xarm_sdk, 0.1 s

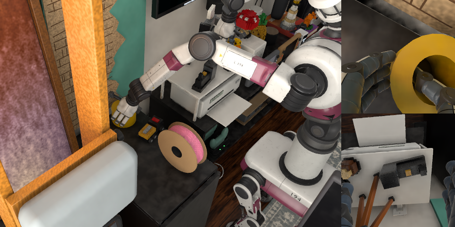R 527 61 325, 0 0 -100, 0 100 0, 126, tips 0 -75 145, 23 74 147, 0 74 147, -23 74 147. L 725 470 53, 41 11 -90, 39 -92 7, 25, tips 0 24 145, 23 -12 147, 0 -19 147, -23 -18 147. Camera -121 1204 1206, 43 -56 -71, -74 -67 8
right.set_servo_cartesian([527.4, 61.0, 324.5, -180.0, 0.0, -180.0])
right.set_gripper_position(850)
right.move_thumb(0.0, -75.3, 145.1)
right.move_index(23.0, 73.6, 146.7)
right.move_middle(0.0, 73.6, 146.7)
right.move_ring(-23.0, 73.6, 146.7)
left.set_servo_cartesian([725.0, 470.3, 53.5, 175.7, -25.1, 24.9])
left.set_gripper_position(169)
left.move_thumb(0.0, 23.8, 145.1)
left.move_index(23.0, -11.9, 147.2)
left.move_middle(0.0, -19.0, 146.9)
left.move_ring(-23.0, -17.5, 147.0)

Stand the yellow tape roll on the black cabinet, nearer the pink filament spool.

left.set_servo_cartesian([725.0, 470.2, 53.3, 175.7, -25.1, 24.9])
left.set_gripper_position(35)
left.move_thumb(0.0, -4.8, 132.9)
left.move_index(23.0, 1.2, 140.7)
left.move_middle(0.0, -3.8, 141.4)
left.move_ring(-23.0, -2.4, 141.6)
